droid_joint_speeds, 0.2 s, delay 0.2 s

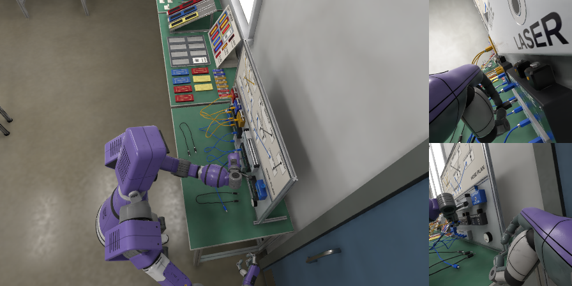R joints 59 46 -80 37 1 76 102, 475 -264 120, -10 86 -50, 80 37 47, 12, tips 18 28 106, 18 66 108, 6 43 74, -10 40 66. L joints 48 5 -31 68 -46 -106 100, 553 260 150, 24 45 -86, -3 -88 -47, 1, tips 19 -34 107, 19 -55 108, 7 -45 62, -11 -43 55. Torso joints 525. Base. Camera 167 -446 1576, 17 50 -85, 98 -19 8

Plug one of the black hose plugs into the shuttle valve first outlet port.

[0.00, -0.01, 0.00, -0.01, 0.00, 0.01, 0.00, 0.88, 0.000, 0.000, 0.000, 0.000, 0.000, 0.000, 0.000, 0.000, 0.000, 0.000, 0.000, 0.000, 0.07, -0.04, 0.00, -0.14, 0.01, 0.02, -0.02, 1.00, 0.000, 0.000, 0.000, 0.000, 0.000, 0.000, 0.000, 0.000, 0.000, 0.000, 0.000, 0.000, 0.000, 0.000, 0.000, 0.00]
